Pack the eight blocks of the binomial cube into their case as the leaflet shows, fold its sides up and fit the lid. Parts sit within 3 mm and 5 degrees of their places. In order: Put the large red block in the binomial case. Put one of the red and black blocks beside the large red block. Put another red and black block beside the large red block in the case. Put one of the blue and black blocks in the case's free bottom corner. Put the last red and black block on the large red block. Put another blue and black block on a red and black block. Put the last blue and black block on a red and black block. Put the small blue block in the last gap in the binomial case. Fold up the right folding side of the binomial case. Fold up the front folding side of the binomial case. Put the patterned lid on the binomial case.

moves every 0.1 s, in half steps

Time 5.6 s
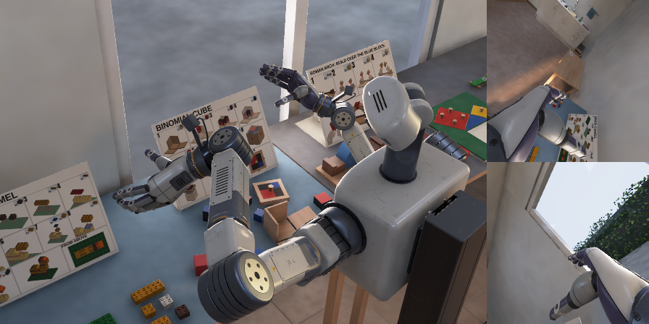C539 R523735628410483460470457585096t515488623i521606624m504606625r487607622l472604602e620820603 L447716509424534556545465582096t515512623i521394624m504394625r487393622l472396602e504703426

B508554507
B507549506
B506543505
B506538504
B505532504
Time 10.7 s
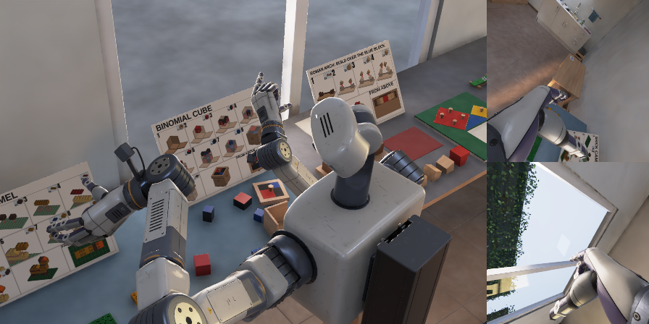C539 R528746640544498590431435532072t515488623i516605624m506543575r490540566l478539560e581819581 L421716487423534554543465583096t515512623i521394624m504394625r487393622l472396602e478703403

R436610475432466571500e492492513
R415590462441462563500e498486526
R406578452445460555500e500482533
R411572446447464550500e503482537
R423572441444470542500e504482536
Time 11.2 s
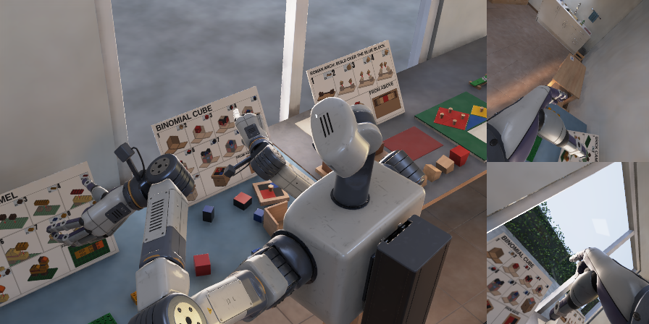C539 R504776629493564576460428557072t515488623i516605624m506543575r490540566l478539560e580816588 L421716487423534554543465583096t515512623i521394624m504394625r487393622l472396602e478703403

R436572437442476536500e506480534
R451572434442482529500e508480531
R465568437445490522500e507482529
R476564439446496516500e506482527
R484562443448500513500e506482527
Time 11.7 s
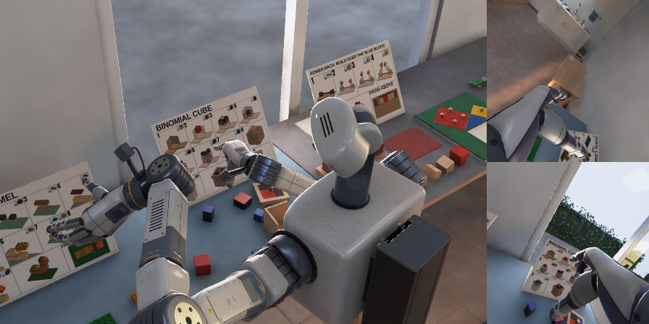C539 R491795612466587536467453582072t515488623i516605624m506543575r490540566l478539560e582811595 L421716487423534554543465583096t515512623i521394624m504394625r487393622l472396602e478703403

R495558448454502506500e508484523
R502554456459506503500e507486522
R507548460462508501500e506486520
R510542465466508499500e505488518
R512534471472508497500e504488514
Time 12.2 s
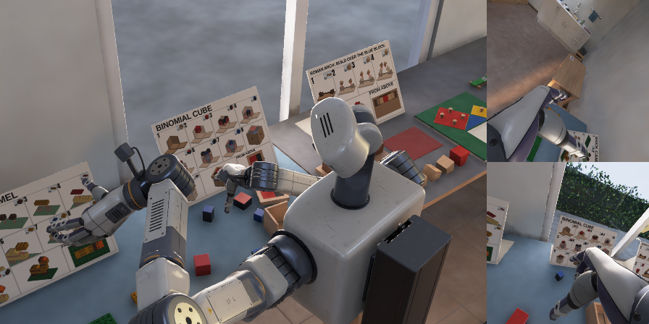C539 R492808599464593505473484595072t515488623i516605624m506543575r490540566l478539560e584808601 L421716487423534554543465583096t515512623i521394624m504394625r487393622l472396602e478703403

R513530477478508495500e505490511
R511524481482508495500e502492511
R510518486486508497500e501494509
R506512491489506498500e502496506
R504506495
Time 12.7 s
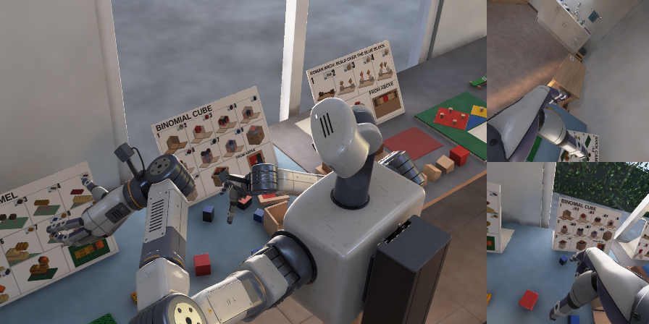C539 R495814594466594494479499598072t515488623i516605624m506543575r490540566l478539560e585806603 L421716487423534554543465583096t515512623i521394624m504394625r487393622l472396602e478703403

hold
hold
hold
R496510493t500506502i499494502
R491524487t500512501i500489501
R480546477i500488501
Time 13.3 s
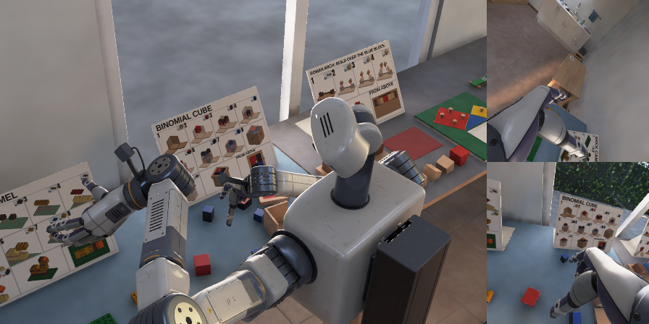C539 R494817592466594493479500598063t515493625i515600626m506543575r490540566l478539560e584807602 L421716487423534554543465583096t515512623i521394624m504394625r487393622l472396602e478703403

R468564473t500511500i500489500
R461574470t500504501i500496501e484520472
R460576472t500517500i500483500m501500497r500500498l501501498e484516472
R462576475t500506500i500495500m501500499r500500499l501500500e483516471
R463576477t501516499i501485499m500500498r500500498l500500498e485518469
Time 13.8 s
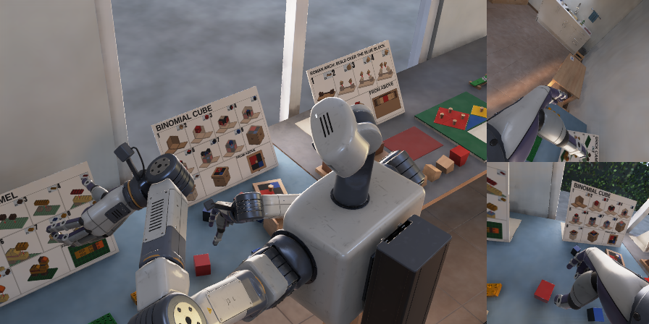C539 R485835586467594493479500598036t515511625i515581626m506543573r490540565l479539558e581812594 L421716487423534554543465584096t515512623i521394624m504394625r487393622l472396602e478702403

R467574479t500494499i500508499m500500502r500500501l500500501e486516471
R471566481l500500501
R481554489t499490500
R489540495r500500501
R496520498
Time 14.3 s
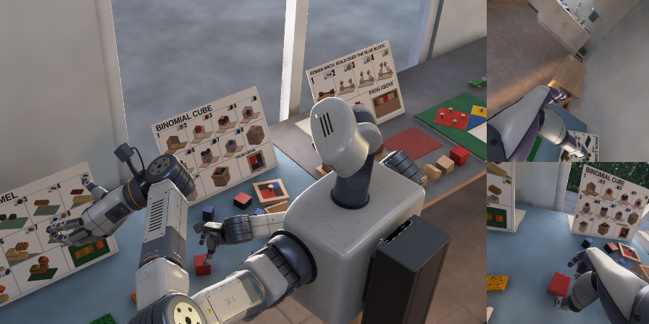C539 R478850582467594493479500598046t515505624i515588625m506543575r490540566l479539559e578815588 L421716487423534554543465583096t515512623i521394624m504394625r487393622l472396602e478702403

hold
R500500500
hold
hold
R498518501
R496536501
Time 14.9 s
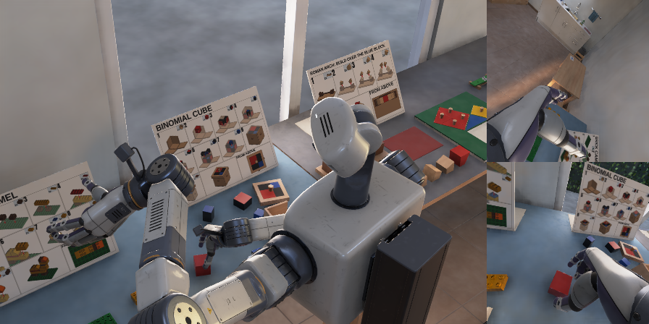C539 R478853582467594493479500598046t515505625i515588625m506543575r490540566l479539560e578815588 L421716487423534554543465583096t515512623i521394624m504394625r487393622l472396602e478703403

R496544498
R497538499e499502496
R498528501
R497518502
R499512498
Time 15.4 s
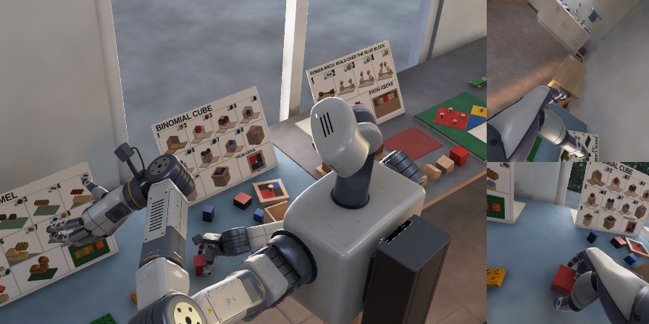C539 R477861582467594493479500598046t515505625i515588625m506543575r490540566l479539560e578816586 L421716487423534554543465583096t515512623i521394624m504394625r487393622l472396602e478702403

R500504500
hold
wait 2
R500500500t500503500i500493501
hold
Rt500503500i500494500
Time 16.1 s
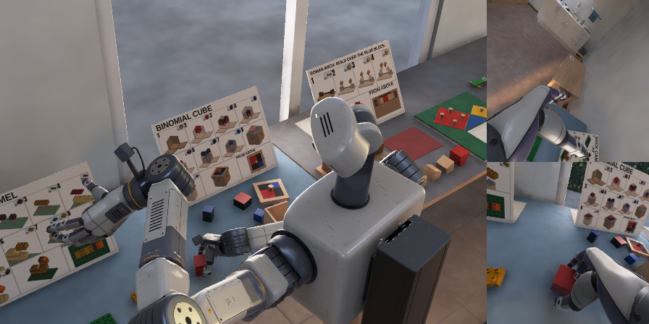C539 R477861582466594493479500598041t515507625i515583626m506543575r490540566l479539560e578816586 L421716487423534554543465583096t515512623i521394624m504394625r487393622l472396602e478703403

Rt500503500i500496500
Rt500503500i500496500
Rt500503500i500495500
Rt500503500i500495500
Rt500504500i500495500
Rt500504500i500495500
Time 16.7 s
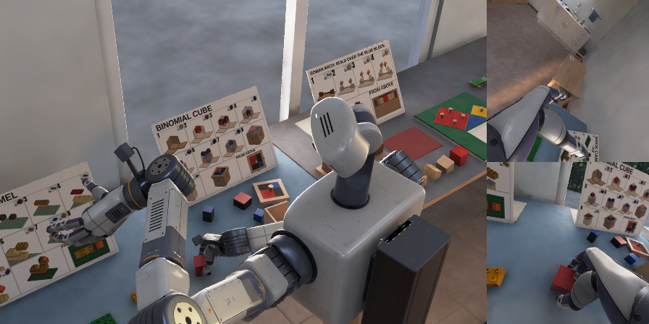C539 R477861582466594493479500598033t515511625i515576626m506543575r490540566l479539560e578816586 L421716487423534554543465583096t515512623i521394624m504394625r487393622l472396602e478703403

Rt500504500i500494500
Rt501504500i500494500
Rt500505500i499497500
Ri500496499m500500499
Rt500511498i501489497m500500497r500500498l500500498
